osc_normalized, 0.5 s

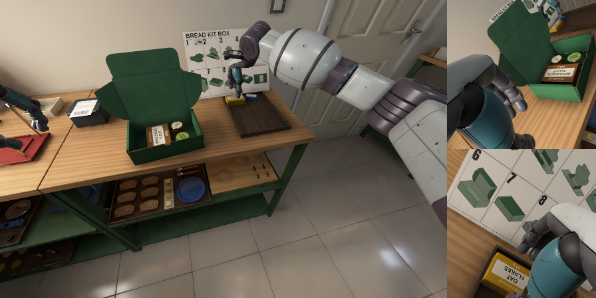R 943 -242 934, -1 1 -100, 100 2 -1, 65, tips 21 15 153, 30 101 155, 6 101 154. L 629 361 1057, 13 -11 -98, -76 63 -17, 36, tips 21 -30 153, 30 -87 154, 6 -86 154. Base. Camera 234 -18 1320, 67 -16 -73, -23 -97 0

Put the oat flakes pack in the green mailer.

[0.034, 0.004, -0.191, 0.000, 0.000, 0.000, -0.10, 0.000, 0.000, 0.000, 0.000, 0.000, 0.000, 0.000, 0.000, 0.000, 0.000, 0.000, 0.000, 0.000, 0.000, 0.000, 0.38, 0.000, 0.000, 0.000, 0.000, 0.000, 0.000, 0.000, 0.000, 0.000, 0.000, 0.000, 0.000]
